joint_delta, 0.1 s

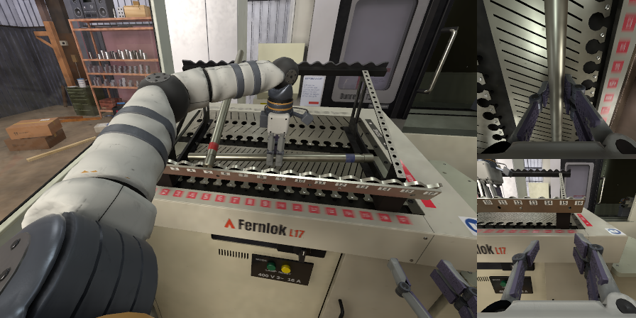R joints 73 33 83 117 -38 43 102, 438 70 899, 71 71 0, 71 -71 0, 62. L joints 133 58 61 73 -80 -91 147, 451 445 959, 9 9 -99, -70 -70 -13, 24. Torso joints 436. Camera 64 76 1232, 50 72 -47, 82 -57 0

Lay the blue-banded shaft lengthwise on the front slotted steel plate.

R497502500501497500502500 L504494499501502490510476 T501
